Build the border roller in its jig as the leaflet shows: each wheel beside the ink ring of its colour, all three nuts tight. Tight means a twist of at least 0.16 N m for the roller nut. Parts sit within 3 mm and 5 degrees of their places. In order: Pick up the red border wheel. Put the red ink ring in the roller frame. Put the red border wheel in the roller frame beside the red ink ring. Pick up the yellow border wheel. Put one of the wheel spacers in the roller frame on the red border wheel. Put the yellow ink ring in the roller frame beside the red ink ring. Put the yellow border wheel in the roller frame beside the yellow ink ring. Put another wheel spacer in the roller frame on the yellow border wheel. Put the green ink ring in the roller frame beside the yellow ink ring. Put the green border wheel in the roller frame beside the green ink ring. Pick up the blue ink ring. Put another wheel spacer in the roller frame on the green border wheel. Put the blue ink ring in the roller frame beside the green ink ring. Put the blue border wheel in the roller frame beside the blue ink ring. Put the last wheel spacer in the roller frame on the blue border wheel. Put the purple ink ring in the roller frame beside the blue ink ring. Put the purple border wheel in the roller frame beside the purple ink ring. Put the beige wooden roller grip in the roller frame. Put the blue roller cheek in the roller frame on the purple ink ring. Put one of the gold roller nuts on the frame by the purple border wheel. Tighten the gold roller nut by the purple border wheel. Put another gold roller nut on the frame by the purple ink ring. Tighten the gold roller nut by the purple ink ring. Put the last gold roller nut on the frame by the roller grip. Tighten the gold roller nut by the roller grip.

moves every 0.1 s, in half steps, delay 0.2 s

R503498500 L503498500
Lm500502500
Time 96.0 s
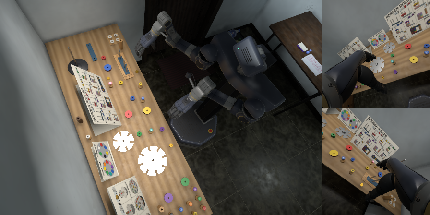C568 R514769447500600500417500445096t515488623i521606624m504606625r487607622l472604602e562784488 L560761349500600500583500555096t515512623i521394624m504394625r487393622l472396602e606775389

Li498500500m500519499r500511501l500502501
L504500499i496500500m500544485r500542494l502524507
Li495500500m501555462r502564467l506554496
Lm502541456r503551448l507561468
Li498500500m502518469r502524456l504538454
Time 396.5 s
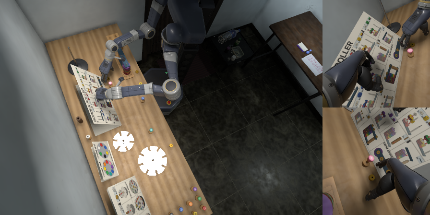C568 R447837436500600500456500410093t515494625i523601626m506602626r490540566l478539560e515793510 L450805380501600502593500463028t516483607i516423608m506457574r490460566l479461559e547730363

Rt500507499i500491499m500489499
Rt500511500i500488500m500488500
Rt500513500i500489500m500488500
Rt500511500i500488500m500488500
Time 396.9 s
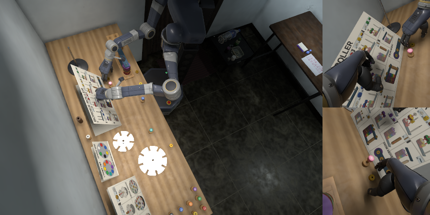C568 R447837436500600500456500410063t515508625i524585625m506586625r490540566l478539560e515793510 L450805380501600502593500463028t516483607i516423608m506457574r490460566l479461559e547730363

Rt500501500i500499500m500499500
Rt500498500i500499500m500499500
Rt500498500i500499500m500499500
Rt500505499i500495499m500495499r500501499l501500499
Rt500505500i500496500m500496500r500501500l501500500
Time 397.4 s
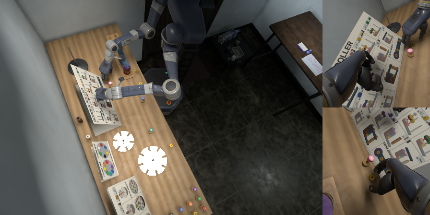C568 R447837436500600500456500410049t515515625i524578625m506579625r490540566l478539560e515793510 L450805380501600502593500463028t516483607i516423608m507457574r490460566l479461559e547730363

Rt500504500m500498500
Rt500501500r500500501
hold
R501498501
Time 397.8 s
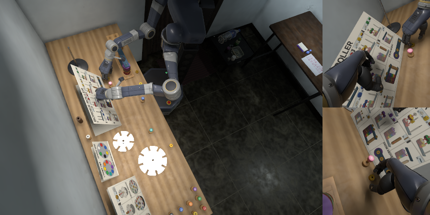C568 R447837436500600500456500410040t515520624i524574625m506574625r490540566l479539560e515793510 L450805380501600502593500463028t516483607i516423608m506457574r490460566l479461559e547730363

R497506497
R495514494
R495520494
R496522496
R500522497
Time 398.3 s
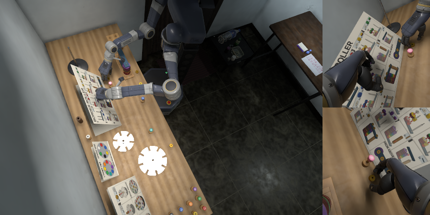C568 R445840435500600500456500410040t515519624i524574625m506574625r490540566l479539560e514792509 L450805380501600502593500463028t516483607i516423608m507457574r490460566l479461559e547730363

R503520500
R501512501
hold
hold
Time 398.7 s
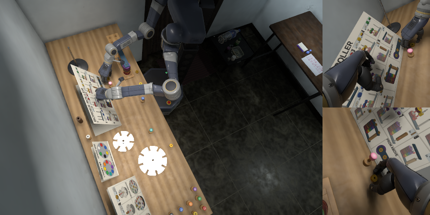C568 R445844434500600500456500410040t515519624i524574625m506574625r490540566l479539560e513791509 L450805380501600502593500463028t516483607i516423608m506457574r490460566l479461559e547730363

R501498501
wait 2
Rt500502500i500497500m500498500
Rt500504500i500495500m500495500
Rt500504500i500495500
Rt500504500i500495500m500495500
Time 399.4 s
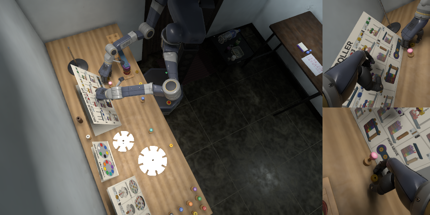C568 R445844434500600500456500410036t515521624i524571626m506572625r490540566l479539560e513791509 L450805380501600502593500463028t516483607i516423608m506457574r490460566l479461559e547730363

Rt500504500i500495500m500495500
Rt500504500i500495500m500495500
Rt500504500i500494500m500495500
Rt499504500i500494500m500495500
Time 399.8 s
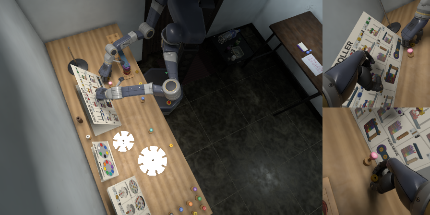C568 R445844434500600500456500410025t516526624i524565626m506566625r490540566l479539560e513791509 L450805380501600502593500463028t516483607i516423608m507457574r490460566l479461559e547730363

Rt499504500i500494500m500495500
Rt500499500i500499500m500495500
Rt501504499i500497499m500499499
Rt501509497i499495498m500498498r500500498l500501499
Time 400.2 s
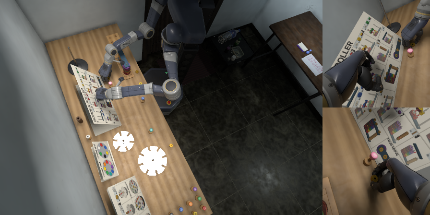C568 R445844434500600500456500410020t515527625i524561626m506561626r490540566l479539560e513791509 L450805380501600502593500463028t516483607i516423608m507457574r490460566l479461559e547730363

Rt501515496i499493498m500497498r500500497l500500497
Rt501515496m500495498
Ri499493498r500500497l501500497
Rt502513497m499494498r500500497
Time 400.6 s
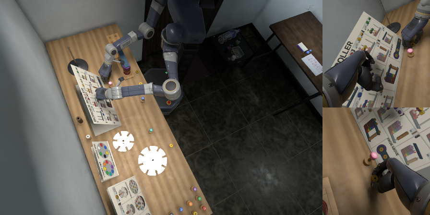C568 R445844434500600500456500410018t515529624i524560626m506562625r490540564l479539558e513791509 L450805380501600502593500463028t516483607i516423608m506457574r490460566l479461559e547730363

Ri498492497l501501498
Rr500500497l500500498
hold
Rt502509498i499495499m500496499r500501497l500500498
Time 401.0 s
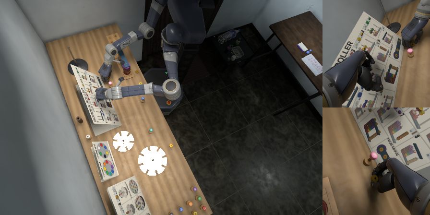C568 R445844434500600500456500410017t515529624i524560626m506561625r490540560l479540555e513791509 L450805380501600502593500463028t516483607i516423608m506457574r490460566l479461559e547730363

Rl500501498
Rr500501498
Ri499494498m500496498r500501498l500501499
hold
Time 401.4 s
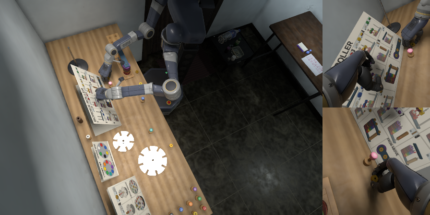C568 R445844434500600500456500410018t515528624i524561626m506561626r490541558l479540552e513791509 L450805380501600502593500463028t516483607i516423608m507457574r490460566l479461559e547730363

hold
R501476504500496500500r499501499l500501499
R501452507500490500500
R501432513499480501500
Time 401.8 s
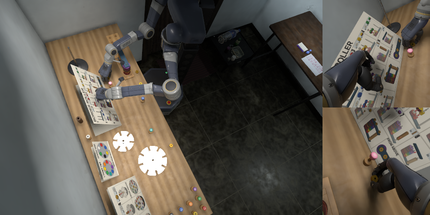C568 R445844434500600500456500410018t515528624i524560626m506561625r490542556l478541552e513791509 L450805380501600502593500463028t516483607i516423608m507457574r490460566l479461559e547730363

R506420519500472500500
R509420522500468500500t501511497r500501500
R515428522500466500500t501512497i499493498m500496498
R522440524500464500500t501514497m500495498
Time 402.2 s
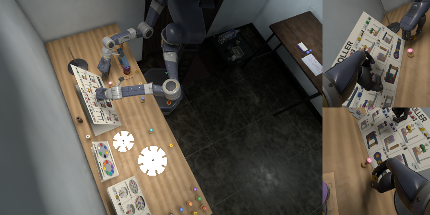C568 R446826438499600500475499403018t515528624i524560626m506561625r490542556l478542551e510790509 L450805380501600502593500463028t516483607i516423608m506457574r490460566l479461559e547730363

R529454525501464499500
R533464527501464499500
R537470526499464499500i498492497
R539476524499466499500
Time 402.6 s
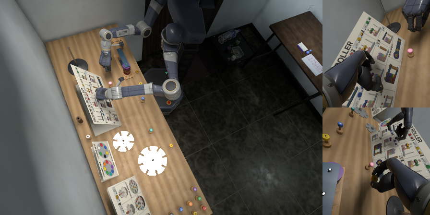C568 R450817442499600500498500400017t515529625i524560626m506561625r490543556l478542551e508789510 L450805380501600502593500463028t516483607i516423608m506457574r490460566l479461559e547730363

R540478523501466499500
R545478519501466499500e500496494
R547478516500464500500
R550480513500464500500t502511497i499495499
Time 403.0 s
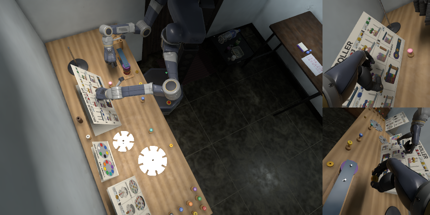C568 R459811447500600500525500403017t515529625i523559625m506561625r490543556l478542551e507789511 L450805380501600502593500463028t516483607i516423608m507457574r490460566l479461559e547730363

R550480513501466499500t502512496i499494498
R550480513501466499500t502513496
R550482513501466499500
R548484510500470500500t501511497i499495498
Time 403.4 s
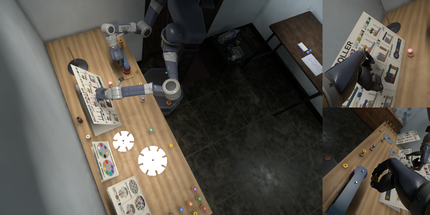C568 R471806450499600500553500415017t515529624i523559625m506561625r490543556l478542551e508790511 L450805380501600502593500463028t516483607i516423608m506457574r490460566l479461559e547730363

R539486507500474500500t501512497i499494498
R524500505501484499500t501509498i499496499m500496498
R511512503501492499500
R506510503
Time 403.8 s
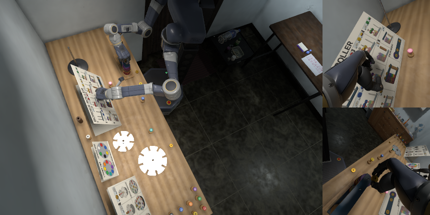C568 R479804451499600500568500427017t515529624i523560625m506562625r490543556l478542551e509790510 L450805380501600502593500463028t516483607i516423608m506457574r490460566l479461559e547730363

R503502503499500499500
hold
hold
hold
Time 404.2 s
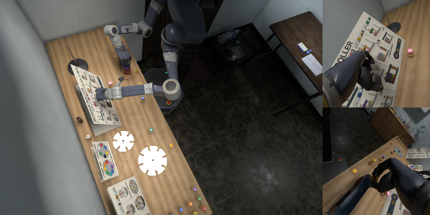C568 R480806452500600500569500428017t515529624i523560626m506562625r490543556l478542551e510790511 L450805380501600502593500463028t516483607i516423608m506457574r490460566l479461559e547730363

R501502501
R501506501
R503510500
R503510500
R503510500
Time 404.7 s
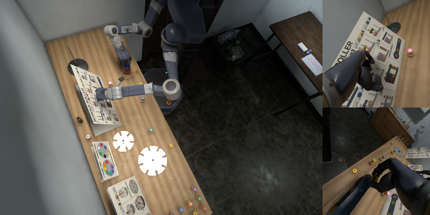C568 R479807451500600500569500428017t515529624i523560626m506562625r490543556l478542551e510791511 L450805380501600502593500463028t516483607i516423608m506457574r490460566l479461559e547730363

R503510500
R504510502501500501500
R503510503
R503508503
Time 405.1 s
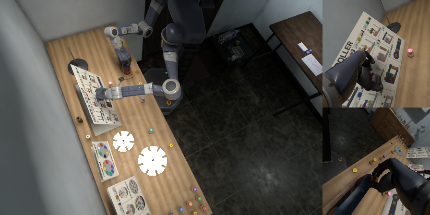C568 R480810451500600500569500428017t515529624i523560626m506562625r490543556l478542551e511791512 L450805380501600502593500463028t516483607i516423608m507457574r490460566l479461559e547730363

R501506501
R501506501
R501506501
R501506501t500509498
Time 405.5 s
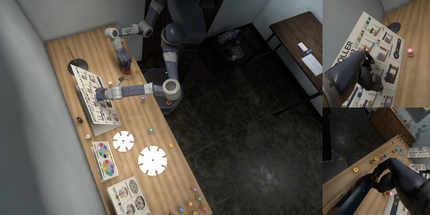C568 R480812451500600501569500428017t515529624i523560626m506562625r490543556l478542551e511792512 L450805380501600502593500463028t516483607i516423608m506457574r490460566l479461559e547730363

R503508503
R501506501
hold
R501498501t500511497i500495498
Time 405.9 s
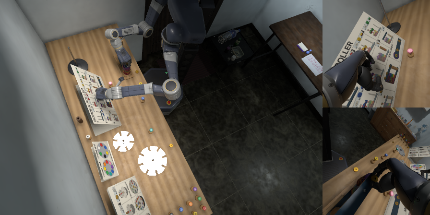C568 R480813451500600501569500428017t515528624i523560626m506561625r490543556l478542551e511792513 L450805380501600502593500463028t516483607i516423608m506457574r490460566l479461559e547730363

hold
hold
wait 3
R501498501499504501500t499509498i499496499
R501500501499516501500
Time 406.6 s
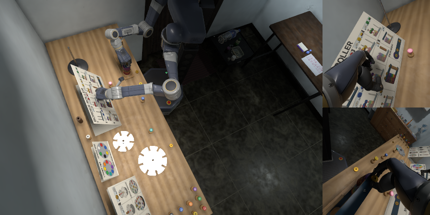C568 R480813451500600501569500428017t515529624i524559625m506561625r490543556l478542551e511792513 L450805380501600502593500463028t516483607i516423608m506457574r490460566l479461559e547730363

R503500500500532500500m500496499
R503502500500552500500
R503502500500564500500
R503500500500568500500t502511497
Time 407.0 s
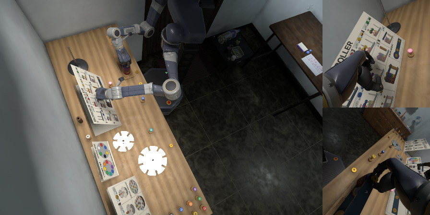C568 R480813451499600500549500413017t513528624i524559625m506562625r490543556l478542551e516795516 L450805380501600502593500463028t516483607i516423608m507457574r490460566l479461559e547730363

R500502500500570500500t503513497i499496499m500495498
R500502500499572501500t503514496m499494498
R501500501499572501500
R501500501500570500500
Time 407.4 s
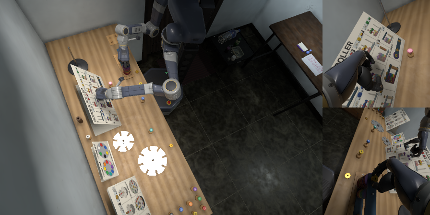C568 R480813451500600500504500400017t514529624i524559625m507562625r490543556l478542551e523799520 L450805380501600502593500463028t516483607i516423608m506457574r490460566l479461559e547730363

R500502500500570500500i499495498
R500502500500570500500t502511497m500494498
R501502501500570500500t503513496
R501502501500570500500
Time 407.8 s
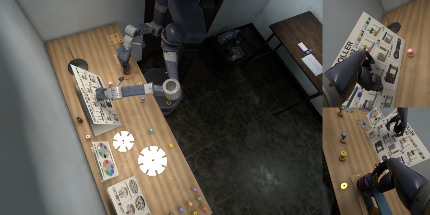C568 R479813450500600500451500413016t514529624i524559625m506562625r490543556l478542551e531802525 L450805380501600502593500463028t516483607i516423608m506457574r490460566l479461559e547730363

R501500501500570500500
R501500501500570500500
R501502501500570500500
R501502501500570500500
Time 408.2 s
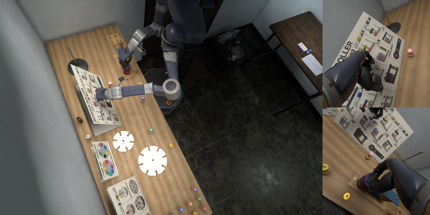C568 R479813450500600500413500450016t515529624i524559625m506561625r490543556l478542551e533802524 L450805380501600502593500463028t516483607i516423608m506457574r490460566l479461559e547730363

R501502501500570500500
R501500501501570499500
R501500501501570499500
R501502501500572500500
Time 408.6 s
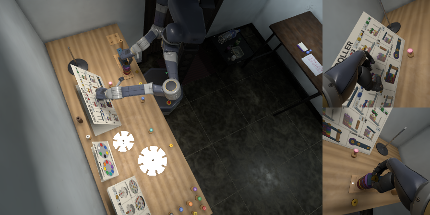C568 R479813451499600500400499509016t515529624i524559625m506562625r490543556l478542551e533799513 L450805380501600502593500463028t516483607i516423608m507457574r490460566l479461559e547730363

R501502501500572500500
R501502501499570499500
R500500503499570499500
R500500503499570499500t502512497m500493497
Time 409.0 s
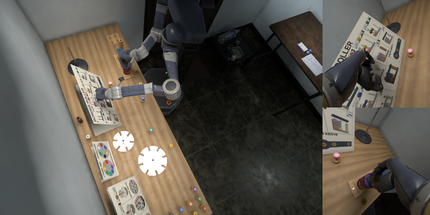C568 R479814451499600500420499559016t515530624i524559625m506562625r490543556l478542551e532792501 L450805380501600502593500463028t516483607i516423608m506457574r490460566l479461559e547730363

R500502503499570499500
R504502504500570497500t502511498i499496499m500494498
R504500504501568499500t502512497
R504500502500556500500t502513497
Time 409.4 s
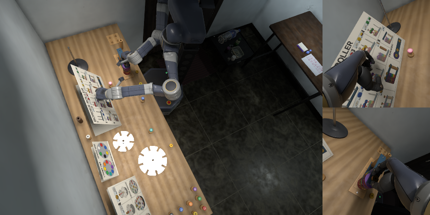C568 R478814451499600500456500590016t515529624i524558625m506562625r490543556l478542551e536783490 L450805379501600502593500463028t516483607i516423608m506457574r490460566l479461559e547729363

R504500502500542500500t502511497
R503500503499522499500t502511497i499495498m500493497
Rt501512497i499494498m500492497
hold
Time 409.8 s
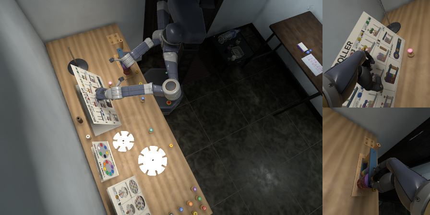C568 R479814451500600500493500600016t516530624i524559625m506562625r490543556l478542551e537767478 L450805380501600502593500463028t516483607i516423608m507457574r490460566l479461559e547729363

hold
R501502501500498500500t501508498i499496499m500495498e507486493
R503500500500492500500t500502500i500499500m500498500e514486492
R503496500499474501500t500499500i500501500m500501500e531498498
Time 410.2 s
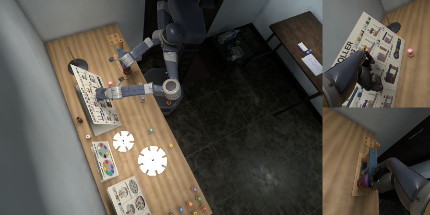C568 R479814451500600500493500600016t515530624i524559625m507562625r490543556l478542551e537767478 L450805380501600502593500463028t516483607i516423608m506457574r490460566l479461559e547729363

R504494502499452501500t500498500i500502500m500502500e552510506
R504488502500426500500t500497500i500503500m500503500
R503484503501404501500t500496500i500505500m500505500
R503490503501394501500t499495500i499508499m500506500r500500503l500499501
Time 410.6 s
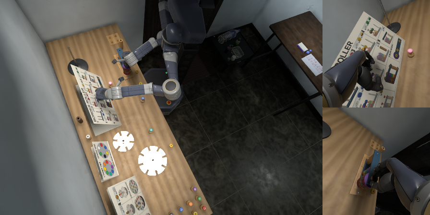C568 R479812451500600500458500591022t516527624i525563626m507564626r490543556l478542551e548769479 L450805379501600502593500463028t516483607i516423608m506457574r490460566l479461559e547729363

R501496504501394501500t499497500r500499504l501498505e538580577
R498496504499394501500i499504500r500498507l500499504e496592593
R500496503499394501500r500499504l500500504e456592606
R501498501500394500500r500500503l501499504e435576604
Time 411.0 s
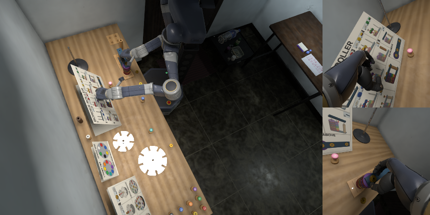C568 R479811451500600500405500532032t515523624i524570625m507570626r490542560l478540555e556788497 L451805380501600502593500463028t516483607i516423608m506457574r490460566l479461559e547730363

R504502502501394499500r500500502e444552587
R504502504501394499500r500500502l501499503
R501500504500394500500
R501498504499394499500r500499501
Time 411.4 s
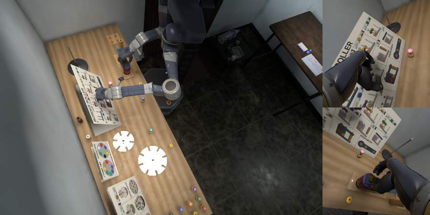C568 R479811451500600501408500462033t515523624i523570626m507570626r490541564l479539558e546799513 L450805380501600502593500463028t516483607i516423608m506457574r490460566l479461559e547729363

R500500503499394499500r500499501
R497500503499394499500
R497500503499394499500e447476451
R497506503499394499500r500500501
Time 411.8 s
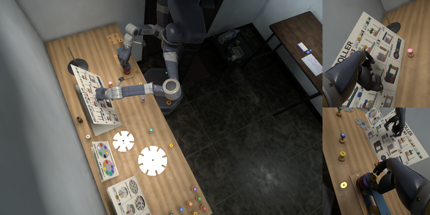C568 R479811451499600501475501403033t515523624i523570626m507570626r490541565l479539559e536800515 L450805380501600502593500463028t516483607i516423608m506457574r490460566l479461559e547730363

R499510501500398497500
R500510503500412500500
R498506504500434500500
R501502504500464500500
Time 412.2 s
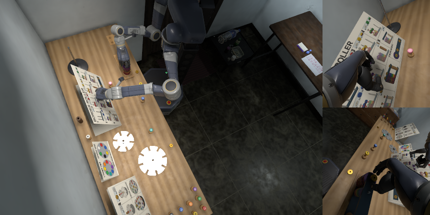C568 R479813451499600500549500413033t515523624i523570626m507570626r490541566l479539560e523793506 L450805379501600502593500463028t516483607i516423608m507457574r490460566l479461559e547730363

R503500503
R501500501500498500500
hold
R501498501
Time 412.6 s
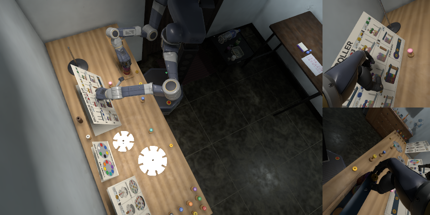C568 R479814452499600500563501422033t515523624i523570626m507570626r490541566l479539560e519791505 L450805380501600502593500463028t516483607i516423608m506457574r490460566l479461559e547729363

hold
Rt500505500i500495500m500495500
R503500503500504500500m500494500
R504500502t500505500i500494500m500494500
R504500502500504500500t500505500i500499500m500494500
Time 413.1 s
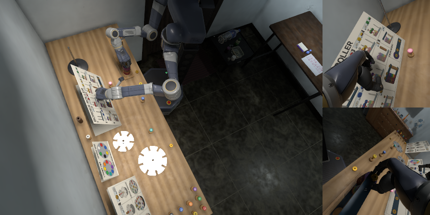C568 R479814451500600500562501421026t515526625i523567626m507567626r490541566l479539560e520791505 L450805380501600502593500463028t516483607i516423608m506457574r490460566l479461559e547729363

R504498502500506500500t500505500m500499500
R503498503500506500500t500504500m500500499
R501498504500508500500t500502499i500497499m500496498
R503498503499526501500t501507498i500494499m499493498r500500498l500500498e521508502
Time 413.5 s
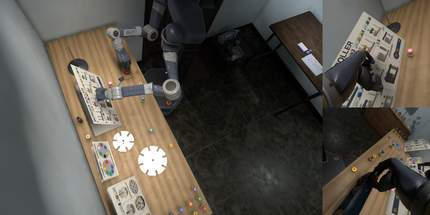C568 R479814451500600501559501419021t515530625i523566626m507565626r490541566l479539560e520792506 L450805380501600502593500463028t516483607i516423608m507457574r490460566l479461559e547729363

R504500502499548501500t501509497i499493498m499492497r500500497l501500497
R504500502500574500500m499494498
R503500503500594500500t502511497m500494498r500500497l501501497
R504500504500602500500t503512497i499495499r500500497
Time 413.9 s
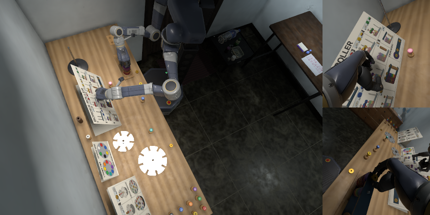C568 R479814451500600501526501403017t514531624i523563625m506562625r490540564l479539557e528796509 L450805379501600502593500463028t516483607i516423608m506457574r490460566l479461559e547729363

R506500503500604500500t503513496i499494499m500493498l500500498e559524543
R504500502499606501500t503514496i499493499r500500497l500500498
R503500500499606501500i499493498l500500498
R503500500500604500500r500501497l500501498
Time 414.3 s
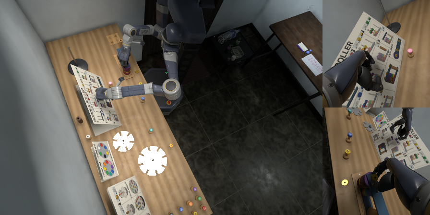C568 R479814452500600500449500414017t514532624i523564626m506562625r490540560l479540554e541801519 L450805380501600502593500463028t516483607i516423608m507457574r490460566l479461559e547730363

R503500500501604501500r500501497l500501498
R503500500501606501500e525478447
R503500500500606500500
R503500500500606500500i499493498r500501499l500501499
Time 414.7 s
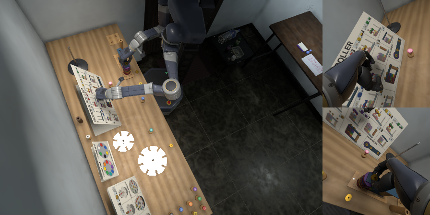C568 R479814451500600500405500468016t514531624i523563625m506561625r490541557l478541552e544801518 L450805380501600502593500463028t516483607i516423608m506457574r490460566l479461559e547730363

R501500499503606500500
R501500499503606500500
R500498500501606499500
R499498501500606500500e472418414
